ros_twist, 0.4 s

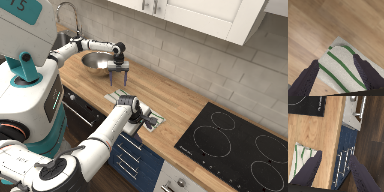R 518 -82 159, 34 21 -91, -64 -66 -39, 64. L 405 393 83, 0 0 -100, 100 1 0, 80. Camera 388 -558 795, 16 75 -64, 99 -12 11

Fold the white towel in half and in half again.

right_twist: {linear: {x: -0.172, y: -0.205, z: 0.054}, angular: {x: -0.51, y: 0.01, z: 0.71}}
right_gripper: {position: 0.064}
left_twist: {linear: {x: -0.001, y: -0.014, z: -0.004}, angular: {x: 0.00, y: 0.00, z: -1.13}}
left_gripper: {position: 0.083}
